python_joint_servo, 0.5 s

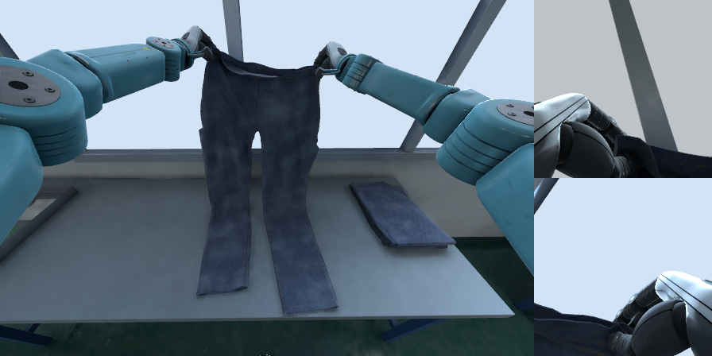R joints 102 18 -93 41 26 -15 89, 807 -165 590, 77 33 -55, 62 -18 77, 0, tips 15 43 122, 21 57 125, 4 55 124. L joints 113 12 -126 32 13 -4 140, 812 166 628, 76 -41 -49, -62 -25 -75, 0, tips 15 -42 122, 20 -55 125, 4 -54 124. Torso joints 428. Base. Head 0 40. Camera 119 0 695, 77 0 -64, 0 -100 0
right.servo_j([1.788, 0.316, -1.627, 0.717, 0.460, -0.262, 1.547])
right.gripper.move(0.000)
right.move_thumb(0.015, 0.043, 0.122)
right.move_index(0.021, 0.057, 0.125)
right.move_middle(0.004, 0.055, 0.124)
left.servo_j([1.970, 0.204, -2.197, 0.551, 0.227, -0.070, 2.447])
left.gripper.move(0.000)
left.move_thumb(0.015, -0.042, 0.122)
left.move_index(0.020, -0.055, 0.125)
left.move_middle(0.004, -0.054, 0.124)
torso.move(0.428)
base.move(0.000, 0.000, 0.000)
head.move(0.000, 0.698)

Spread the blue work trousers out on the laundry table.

right.servo_j([1.698, 0.355, -1.349, 0.818, 0.410, -0.347, 1.343])
right.move_thumb(0.018, 0.064, 0.112)
right.move_index(0.020, 0.040, 0.118)
right.move_middle(0.005, 0.049, 0.121)
left.servo_j([1.955, 0.297, -1.953, 0.686, 0.456, -0.162, 1.981])
left.move_thumb(0.018, -0.065, 0.111)
left.move_index(0.020, -0.038, 0.117)
left.move_middle(0.005, -0.048, 0.121)
torso.move(0.385)
